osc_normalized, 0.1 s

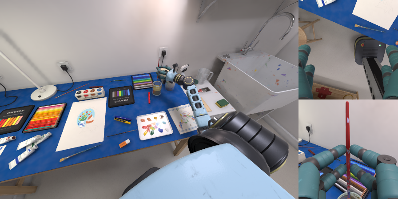R 584 -443 225, 97 26 0, 26 -97 0, 3, tips 19 -10 131, 19 10 131, -19 10 131, -19 -10 131. L 465 327 404, 0 0 -100, 0 -100 0, 112, tips 19 66 131, 19 -66 131, -19 -66 131, -19 66 131. Base. Head -34 49. Camera 118 -44 613, 54 -37 -75, -56 -83 0

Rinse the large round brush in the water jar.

[-0.001, -0.002, -0.058, 0.000, 0.000, 0.000, 1.00, 0.000, 0.000, 0.000, 0.000, 0.000, 0.000, 0.000, 0.000, 0.000, 0.000, 0.000, 0.000, 0.000, 0.000, 0.000, 0.000, 0.000, 0.000, -1.00, 0.000, 0.000, 0.000, 0.000, 0.000, 0.000, 0.000, 0.000, 0.000, 0.000, 0.000, 0.000, 0.000, 0.000, 0.000, 0.000, 0.000]
